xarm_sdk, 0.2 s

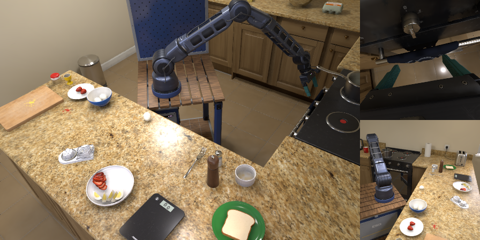R 320 841 834, 36 35 -87, 71 -71 0, 110. Camera 1718 -60 1965, -75 2 -67, 10 99 -8
arm.set_servo_cartesian([319.6, 841.1, 833.7, 179.7, -30.0, 45.2])
arm.set_gripper_position(850)

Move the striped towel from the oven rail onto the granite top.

arm.set_servo_cartesian([330.2, 851.2, 810.3, 179.8, -30.1, 45.1])
